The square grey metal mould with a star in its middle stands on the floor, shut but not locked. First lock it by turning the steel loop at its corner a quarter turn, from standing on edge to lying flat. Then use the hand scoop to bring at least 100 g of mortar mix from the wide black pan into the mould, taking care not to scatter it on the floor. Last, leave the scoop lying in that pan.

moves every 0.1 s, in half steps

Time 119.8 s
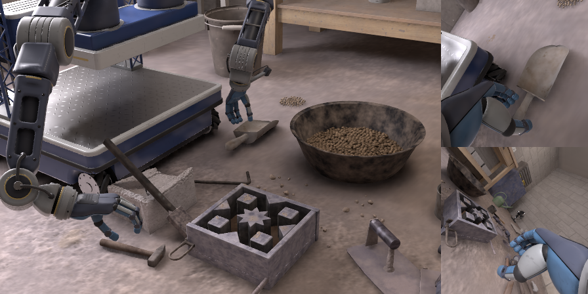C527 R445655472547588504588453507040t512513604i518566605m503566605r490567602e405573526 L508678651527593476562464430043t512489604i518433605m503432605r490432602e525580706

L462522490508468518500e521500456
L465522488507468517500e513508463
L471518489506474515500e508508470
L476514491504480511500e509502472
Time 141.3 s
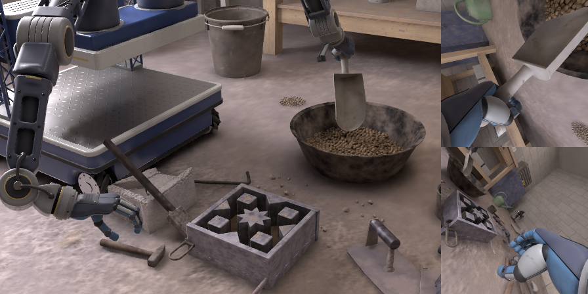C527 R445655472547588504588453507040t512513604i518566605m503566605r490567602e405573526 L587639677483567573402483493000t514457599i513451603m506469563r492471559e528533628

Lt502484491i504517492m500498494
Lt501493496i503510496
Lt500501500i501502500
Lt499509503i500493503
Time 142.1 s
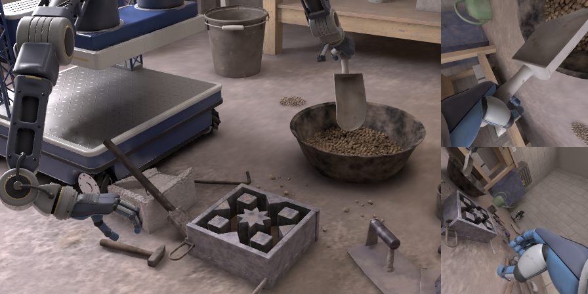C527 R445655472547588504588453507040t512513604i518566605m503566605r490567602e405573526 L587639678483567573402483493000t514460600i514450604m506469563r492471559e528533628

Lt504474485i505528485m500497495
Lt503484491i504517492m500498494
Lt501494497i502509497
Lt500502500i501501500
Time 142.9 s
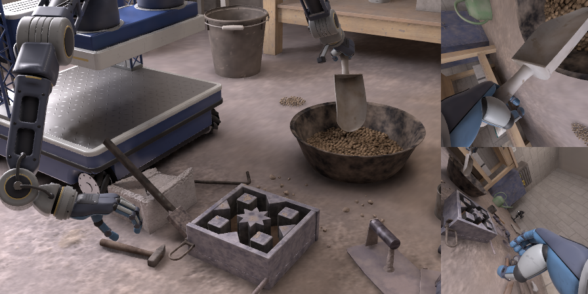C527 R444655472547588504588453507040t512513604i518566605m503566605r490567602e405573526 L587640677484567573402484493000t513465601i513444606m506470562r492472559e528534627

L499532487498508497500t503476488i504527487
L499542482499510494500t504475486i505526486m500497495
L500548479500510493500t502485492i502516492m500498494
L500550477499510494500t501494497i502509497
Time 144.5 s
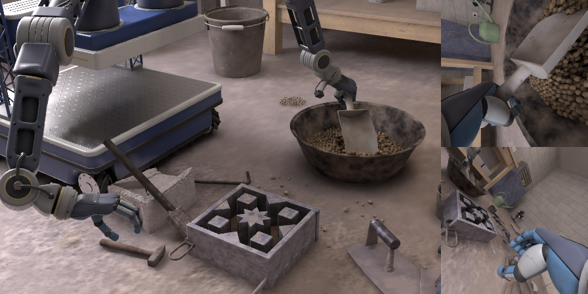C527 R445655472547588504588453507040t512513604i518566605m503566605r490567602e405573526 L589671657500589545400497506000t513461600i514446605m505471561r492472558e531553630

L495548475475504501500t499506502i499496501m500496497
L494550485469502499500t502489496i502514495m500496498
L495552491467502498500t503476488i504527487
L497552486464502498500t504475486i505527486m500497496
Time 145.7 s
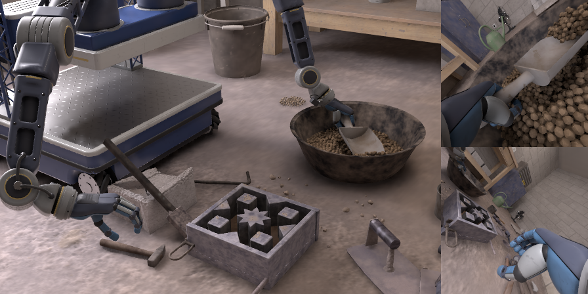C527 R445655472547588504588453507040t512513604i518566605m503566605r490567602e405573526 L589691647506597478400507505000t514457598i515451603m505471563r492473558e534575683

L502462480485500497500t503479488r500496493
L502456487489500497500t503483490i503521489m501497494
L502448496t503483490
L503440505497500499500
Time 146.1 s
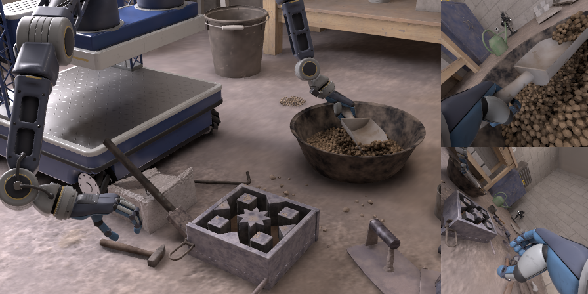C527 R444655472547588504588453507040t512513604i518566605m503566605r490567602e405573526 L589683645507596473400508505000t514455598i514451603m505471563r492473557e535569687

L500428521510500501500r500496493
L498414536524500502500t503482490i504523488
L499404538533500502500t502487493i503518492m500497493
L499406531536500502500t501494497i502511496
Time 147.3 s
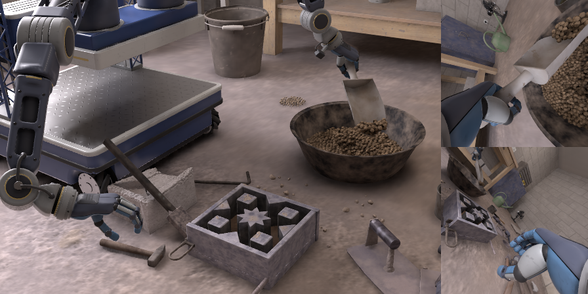C527 R445655472547588504588453507040t512513604i518566605m503566605r490567602e405573526 L589645652501596527400499508000t514456599i515450603m505470563r492473558e532524643

L499534526460500495500t501490495i502514495
R501498502 L500536521458500494500t501498499i502506499
L500538516456500495500t499506502i500498502m500497494
R500498500 L500540512456500495500t499510503i499493502
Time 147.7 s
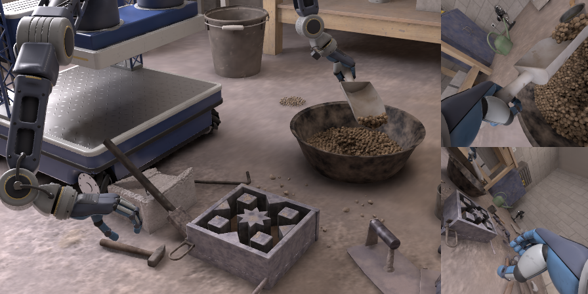C527 R444655472547588504588453507040t512513604i518566605m503566605r490567602e405573526 L588654656503600497400504507000t514459600i514447605m505471563r492473557e537531673

L500540504456500495500i499495502
L502540499455500494500t499504502i499499500m500496496r500495495
L500538493455500494500t502488496i502516495m500495496
L502538487456500495500t503475487i504528487m500496496
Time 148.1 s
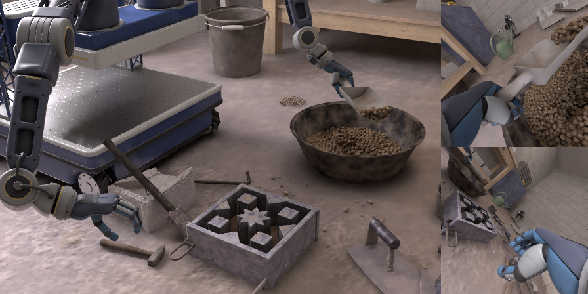C527 R444655472547588504588453507040t512513604i518566605m503566605r490567602e405574526 L588664654506595469400508505000t514459600i514449604m505470564r493473558e534549699

R500498500 L504530486460500495500t504475485i505528485m500497495r500496494
L502522487469500495500t502485491i503518491m500497493r500496493
L501512490479500496500t501494497i502510497
L500502496t499503500i501502500
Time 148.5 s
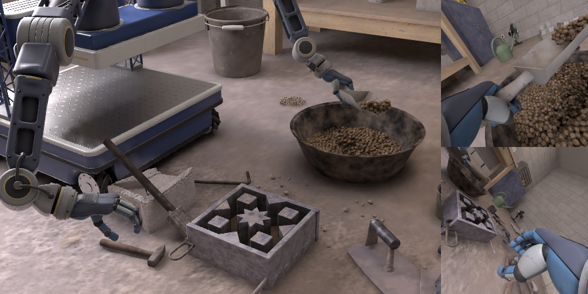C527 R444655472547588504588453507040t512513604i518566605m503566605r490567602e405574526 L589668652508588453401511504000t514456599i514449603m505471563r493473557e526566712

Lt499510503i500494502m500497493
Lt499510503i499494502m500497494
Lt499504502i499498501m500496496r499495495
Lt501488495i502515495
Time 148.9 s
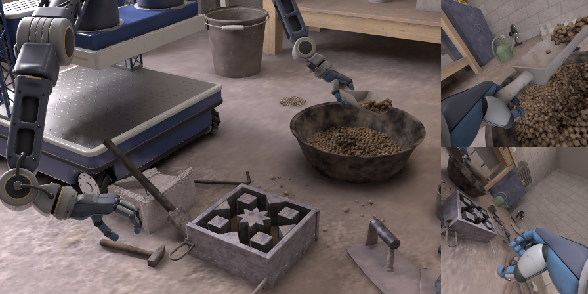C527 R444655472547588504588453507040t512513604i518566605m503566605r490567602e405574526 L589668652508588453401511504000t513464601i513444605m505470563r492473557e525567713

Lt504475487i505528487
Lt504476486i505527486m500497494r500496494
Lt502486492i503517492m500497493r500496493
Lt500495497i502509497
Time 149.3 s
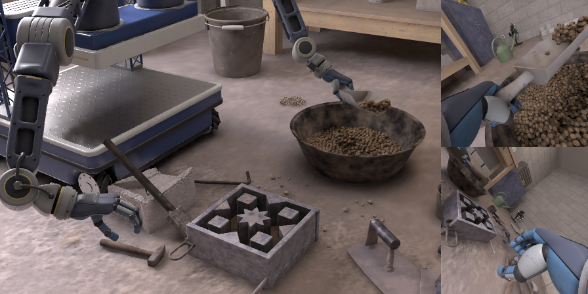C527 R444655472547588504588453507040t512513604i518566605m503566605r490567602e405574526 L589668652508588453401511504000t515455598i514450603m505471563r492473557e525567713

Lt499503501i500501501
Lt498511504i499493503
Lm500497494
Lt499505502i500497501m500496496r500495495
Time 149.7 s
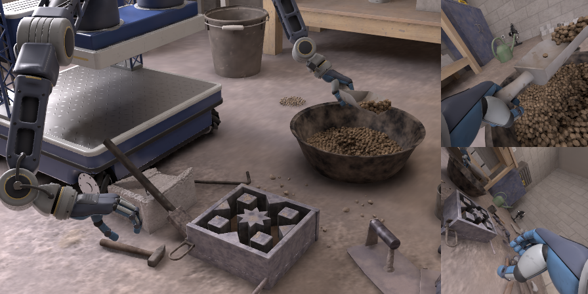C527 R444655472547588504588453507040t512513604i518566605m503566605r490567602e405574526 L589668652508588453401511504000t513464602i513443606m505471563r492474557e525567712

Lt501488495i502514495m500495496
Lt504476487i505527487
Lt504475485i505528485m500496495r500496494
Lt502486492i503518492m500497493r500496493
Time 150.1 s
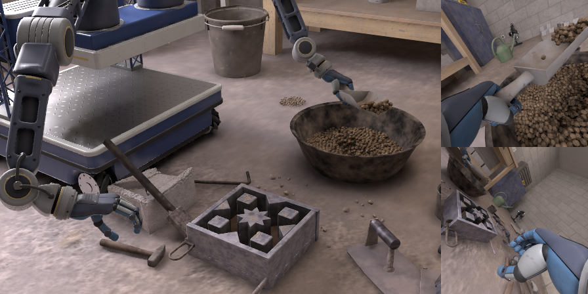C527 R444655472547588504588453507040t512513604i518566605m503566605r490567602e405574526 L589668652508588453401511504000t514455598i513450603m505470564r492473558e525567712

Lt500495497i502509497
Lt499503501i498501500
Lt498511504i493492503m501497493
Li497493503m500497494
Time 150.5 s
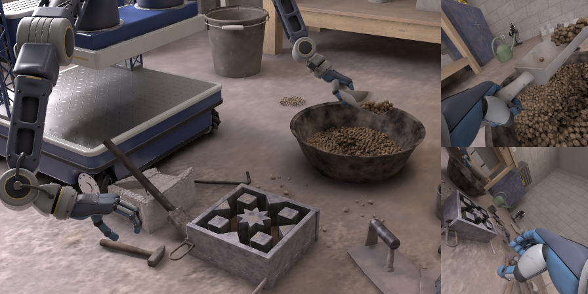C527 R444655472547588504588453507040t512513604i518566605m503566605r490567602e405574526 L589668652508588453401511504000t514461600i514445605m506471562r493474557e525567713

Li499496501m500496495r500495495
Lt501492497i501511496m500495496
Lt503479490i504525489
Lt504474485i505529485m500496495
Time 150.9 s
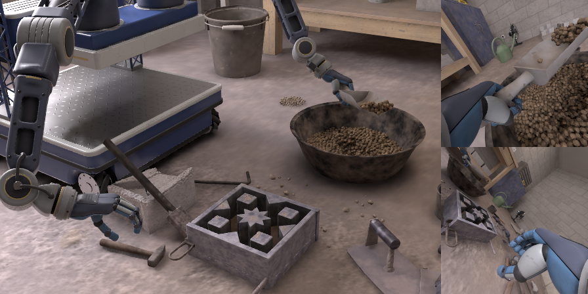C527 R444655472547588504588453507040t512513604i518566605m503566605r490567602e405574526 L589668652508588453401511504000t514457599i518450603m506470564r493473557e525567712

Lt502483491i499520491m500497494r499496493
Lt501494497i495507498m500497493
Lt502502501i498500501r500496493
Lt501509503i498493503
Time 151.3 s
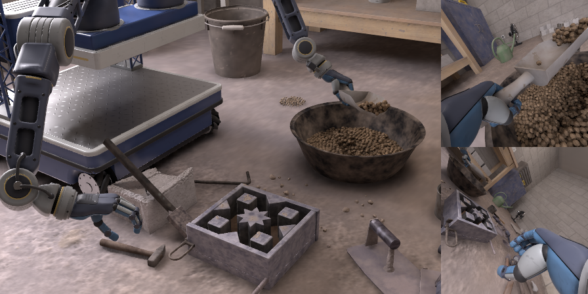C527 R444655472547588504588453507040t512513604i518566605m503566605r490567602e405574526 L589668652508588453401511504000t512456598i516450604m505471563r492474557e525567712

Lt500511504i498492503
Lm501496495r500495494
Lt500502501i500501500m500495496r500495495
Lt502487495i502516494r499494496
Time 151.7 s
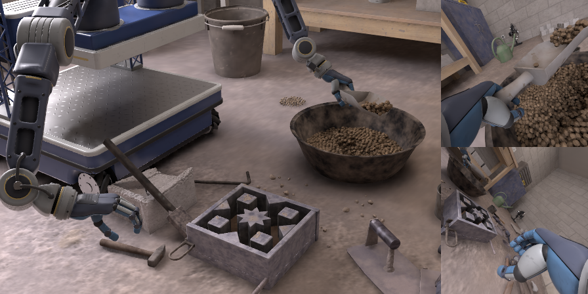C527 R444655472547588504588453507040t512513604i518566605m503566605r490567602e405574526 L589668652508588453401511504000t512464602i514443606m505470564r493473557e525567713

Lt504475487i504528487r499495495
Lt504475485i504528485m500496494r500496494
Lt503483490i504520490m501497493r500496493
Lt502492496i503512496
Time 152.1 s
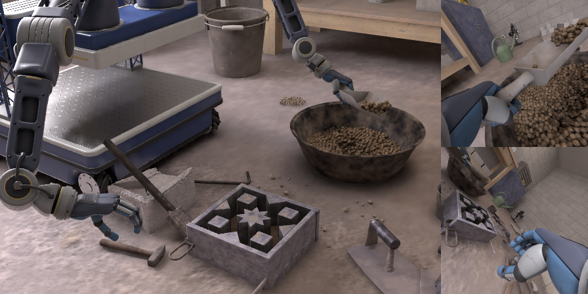C527 R444655472547588504588453507040t512513604i518566605m503566605r490567602e405574526 L589668652508588453401511504000t513455598i513450603m505470563r492473557e525567713

Lt501500500i502504500r500496493
Lt499507502i500496502m500497493
Lt499510503i499493502
Li499495502m500496495r500495494
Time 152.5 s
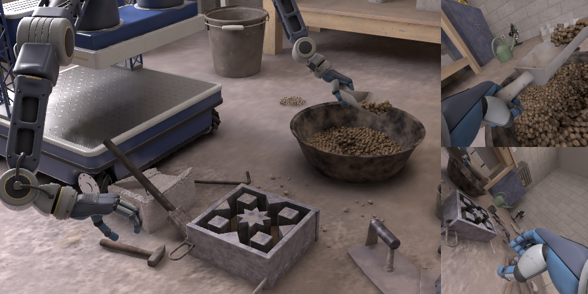C527 R444655472547588504588453507040t512513604i518566605m503566605r490567602e405574526 L589668652508588453401511504000t513463601i514444605m506471563r493474557e525567713

Lt499500500i500503499m500495496r500495495
Lt501485494i502518494m500495496r499495496
Lt504474486i505529486m500496495r499495495
Lt504477487i504526487m500497494r500496494
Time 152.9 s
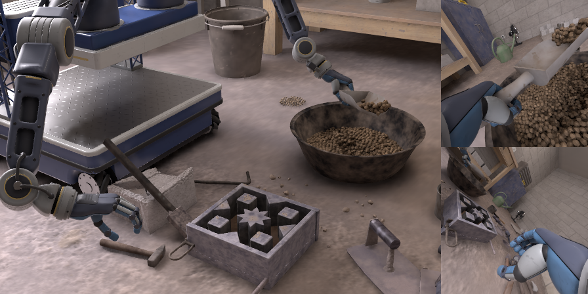C527 R444655472547588504588453507040t512513604i518566605m503566605r490567602e405574526 L589668652508588453401511504000t514456598i513451603m505470564r492473558e525567712

Lt502487493i503516493m500497493r500496493
Lt501496498i502508497
Lt500504501i500500501
Lt499511504i497493503m500497493r500496493
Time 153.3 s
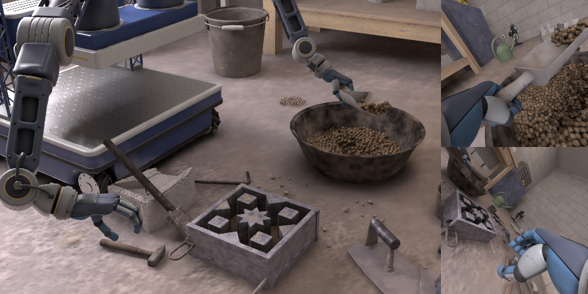C527 R444655472547588504588453507040t512513604i518566605m503566605r490567602e405574526 L589668652508588453401511504000t514458599i515448604m505471563r492474557e525567712

Lm500497494
Lt499502501i499501500m500496496r500495495
Lt501485493i502518493m500495496
Lt504474485i505529485
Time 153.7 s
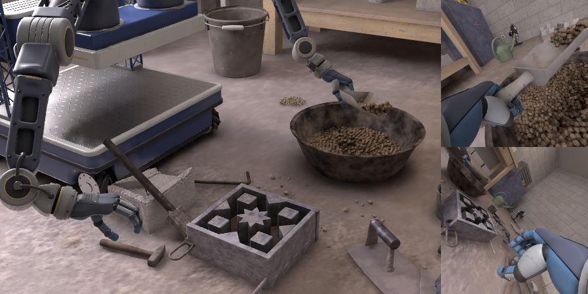C527 R444655472547588504588453507040t512513604i518566605m503566605r490567602e405574526 L589668652508588453401511504000t514458599i514450603m505470564r492473557e525567713

Lt504477486i505526486m500496494
Lt502487493i503516493m500497493r500496493
Lt500496498i502508497
Lt499504502i500500501
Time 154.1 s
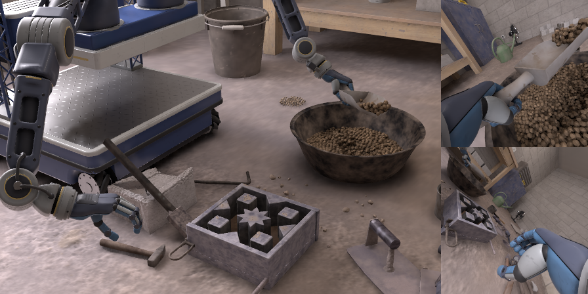C527 R444655472547588504588453507040t512513604i518566605m503566605r490567602e405574526 L589668652508588453401511504000t514456598i517450603m505471563r493474557e525567713

Lt498511504i496493503m500497493
Lm500497494
Lt499506502i499497501m500496495r499495495
Lt501491497i502511496m500495496r499494496
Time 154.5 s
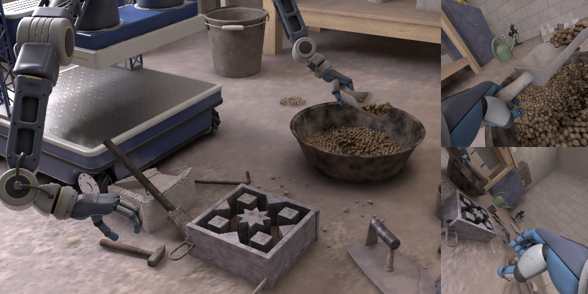C527 R444655472547588504588453507040t512513604i518566605m503566605r490567602e405574526 L589668652508588453401511504000t513465602i513443606m505471563r492474557e525567713

Lt503478489i504525489
Lt504473485i505529485m500496495r500495494
Lt503482490i502520490m500497493r500496493
Lt502492496i499511496
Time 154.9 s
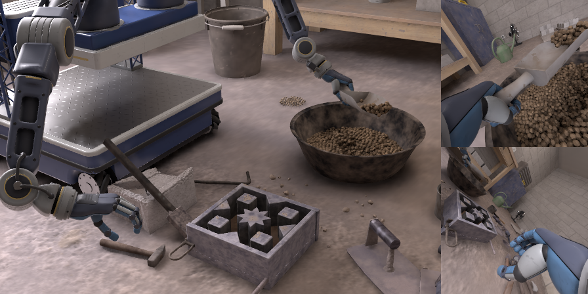C527 R444655472547588504588453507040t512513604i518566605m503566605r490567602e405574526 L589668652508588453401511504000t513455599i513450603m505470564r492473557e525567713

Lt501500500i501504500r500496493
Lt500508502i500496502
Lt499510503i498493502
Lm500496495r500495494
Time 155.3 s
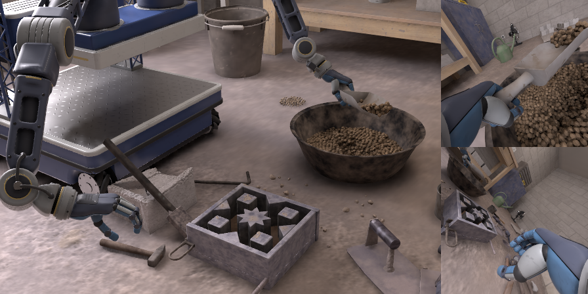C527 R444655472547588504588453507040t512513604i518566605m503566605r490567602e405574526 L589668652508588453401511504000t513463601i513443605m505471563r492474557e525567713

Lt500502501i500501500r500495495
Lt502487495i502516495m500495496r500495496
Lt504475487i505528487m500496495r499495495
Lt504475486i505528486m500497494r500495494
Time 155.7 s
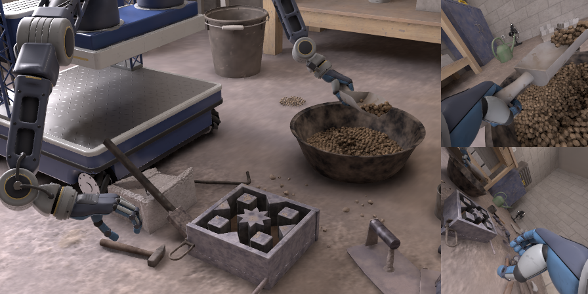C527 R444655472547588504588453507040t512513604i518566605m503566605r490567602e405574526 L589668652508588453401511504000t514456598i513450603m505470564r492473558e525567712

Lt502483490i504520490m500497493r500496493
Lt501492496i503512496
Lt499500499i501504499
Lt499508503i500496502r500496493
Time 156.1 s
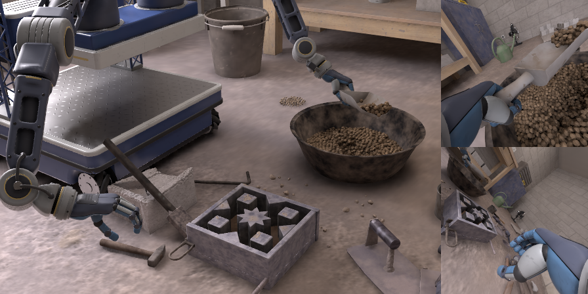C527 R444655472547588504588453507040t512513604i518566605m503566605r490567602e405574526 L589668652508588453401511504000t514457599i515449604m505471563r492474557e525567713

Lt498511503i498493502
Lt499509503i499495502m500496494r500495494
Lt500494498i501509498m500496496r499495495
Lt503479490i504524490
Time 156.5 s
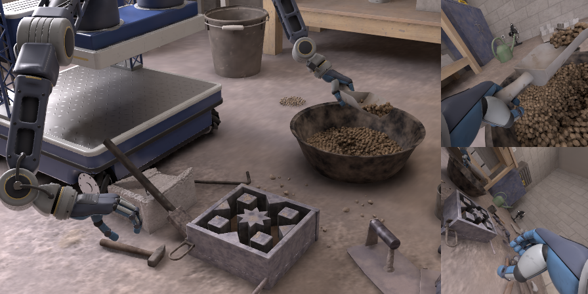C527 R444655472547588504588453507040t512513604i518566605m503566605r490567602e405574526 L589668652508588453401511504000t513461600i514447605m505470564r492474557e525567713

Lt504473485i505530485m500496494
Lt503482489i501520489m500497493r500496493
Lt501492496i497510496
Lt502500500i500503500m501497493
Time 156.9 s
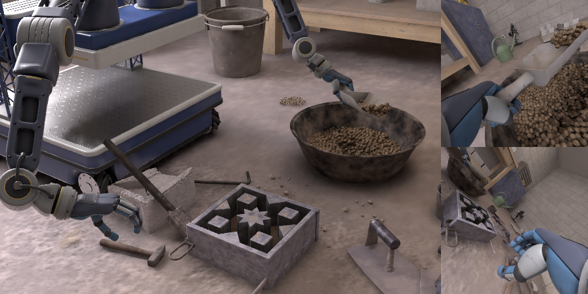C527 R444655472547588504588453507040t512513604i518566605m503566605r490567602e405574526 L589668652508588453401511504000t513455598i515450603m505471563r492474557e525567713

Lt501508503i500495503
Lt500511503i499493502r500496493
Lm500496495r500495495
Lt499501500i499503499m500495496r500494496
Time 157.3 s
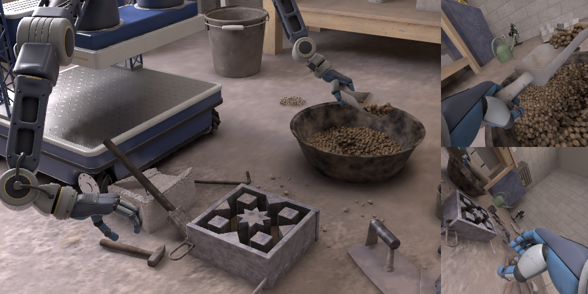C527 R444655472547588504588453507040t512513604i518566605m503566605r490567602e405574526 L589668652508588453401511504000t513465601i514443606m506471563r492474556e525567713

Lt501485494i502518494
Lt504473486i505529486
Lt504476487i505527486m500497494r500496494
Lt502487494i503516493m500497493r500496493
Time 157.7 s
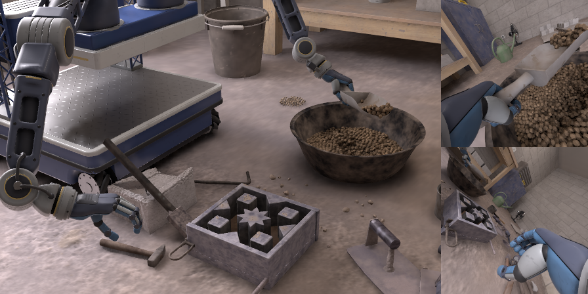C527 R444655472547588504588453507040t512513604i518566605m503566605r490567602e405574526 L589668652508588453401511504000t514455598i514450603m505470564r493474557e525567713

Lt500496498i502508498
Lt499504501i499500501
Lt498511504i495493503r500496493
hold
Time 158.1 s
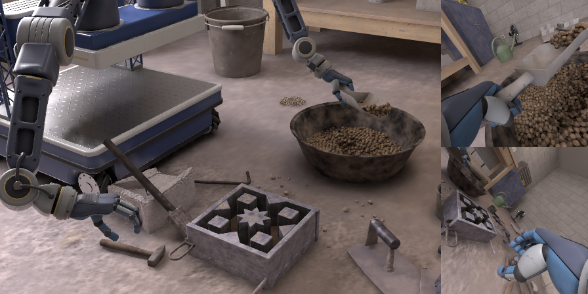C527 R444655472547588504588453507040t512513604i518566605m503566605r490567602e405574526 L589668652508588453401511504000t513462601i514444606m505471563r493474556e525567712

Lt499506502i499498500m500496495r499495495
Lt501492497i501512496m500495496r499494496
Lt503478489i503525489
Lt504473485i505529486m500496494r500495494
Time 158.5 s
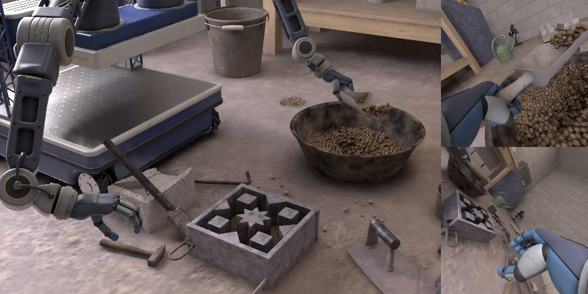C527 R444655472547588504588453507040t512513604i518566605m503566605r490567602e405574526 L589668652508588453401511504000t514457599i513450603m505470564r492473558e525567712

Lt503480488i504523489m500497493
Lt502488493i504516493r500496493
Lt500496497i502509497
Lt499505501i498501500r500496493
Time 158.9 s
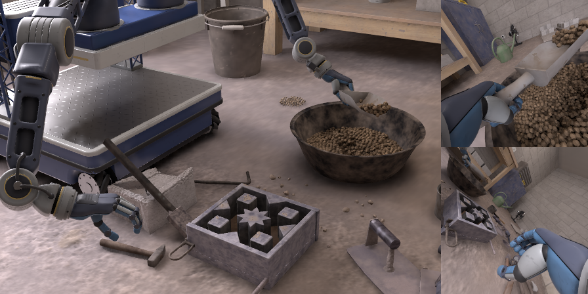C527 R444655472547588504588453507040t512513604i518566605m503566605r490567602e405574526 L589668652508588453401511504000t515456598i518450603m505471564r492474557e525567712

Lt498511504i494492503m501497493
Li497494502
Li499497501m500496495r500495495
Lt501490496i501514495m500495496r499494496
